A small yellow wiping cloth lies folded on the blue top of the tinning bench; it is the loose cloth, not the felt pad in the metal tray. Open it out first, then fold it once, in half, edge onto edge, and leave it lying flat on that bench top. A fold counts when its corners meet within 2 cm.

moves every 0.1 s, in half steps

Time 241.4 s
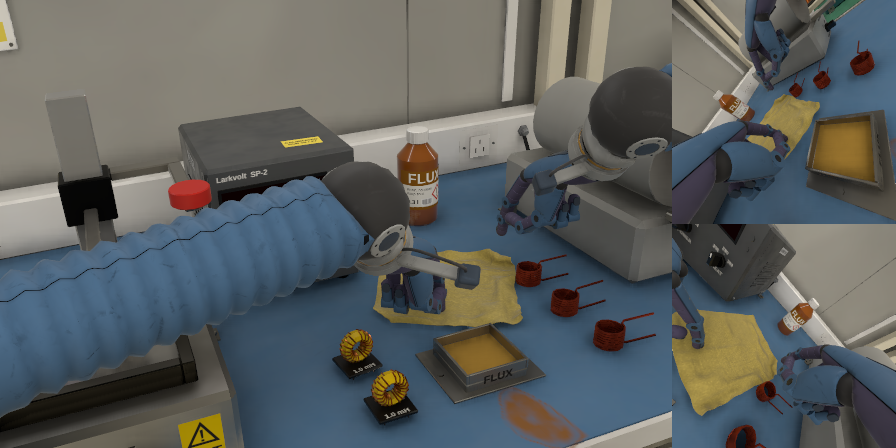C525 R558600435500600506469494595000t535590607i529619642m506531568r491529561e689536391 L516612412503600506463507407000t534410606i528386644m506469568r491472561e412560306

R465496476488512524500 L490448544494490498500i501496498
R465504476487512525500 L486456564491486495500
R464498478488512527500 L485464574491482492500i501496499
R468502479489510522500 L486476564491484492500
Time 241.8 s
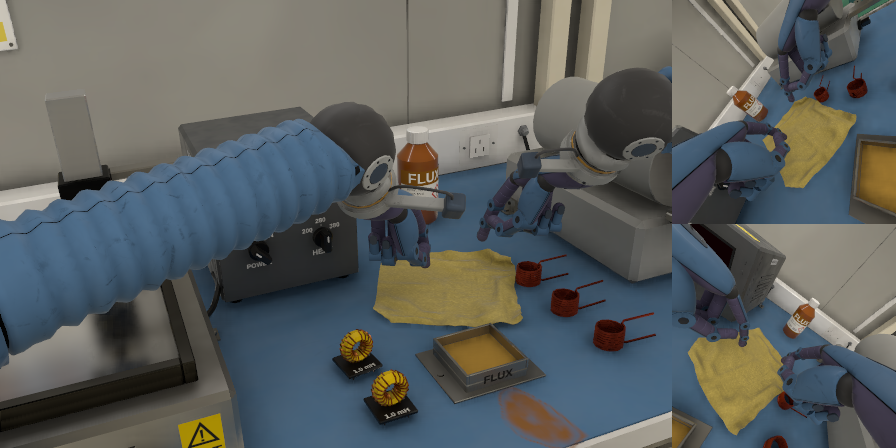C525 R551600431484599499477497597000t535590607i529619642m506531568r491529561e688540392 L514604422505600501470503405000t534410606i529383642m506469568r491472561e417555313

R474500481492508519500 L488484545494488495500e527492533
R485500487495504512500 L494488523
L496494505500498500500
L500498497
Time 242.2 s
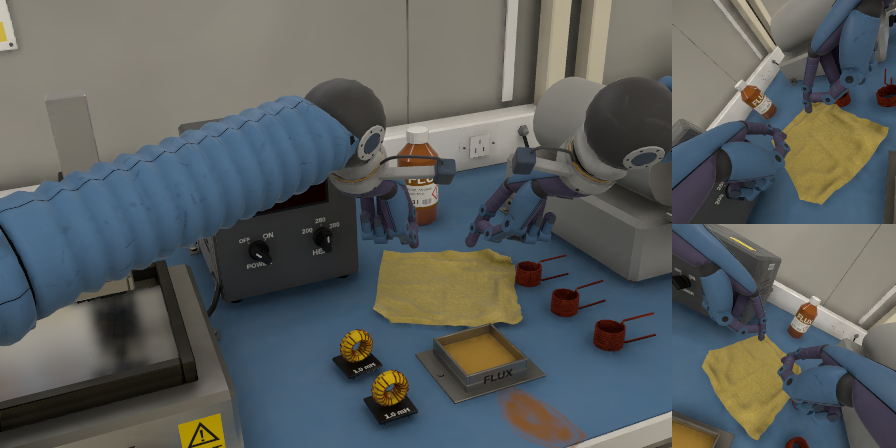C525 R546601428473596495482500598000t535590607i529619642m506531568r491529561e688543393 L512601431508600497477499403000t534410606i529381642m506469568r491472561e420554316

L500498497
Lt500500501
Lt500508511i499502500m500501505r500500501
Lt497534530i497504501m499498529r500505513
Lt489579537i495506500m499468562r498487553
